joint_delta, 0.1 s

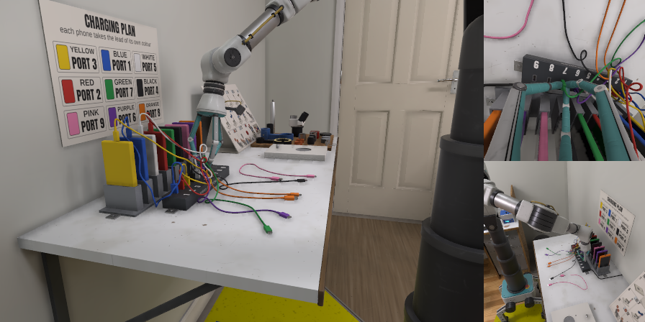R joints 76 44 -118 88 86 -40 -30, 582 -232 50, 8 22 -97, 25 94 23, 1, tips 0 -10 196, 6 3 199, 0 5 198. Torso joints 515. Base. Camera 214 562 286, 30 -92 -25, -95 -30 -2

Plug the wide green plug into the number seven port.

R495496500493504501495567t500534485i452473467m542471468 B500500500
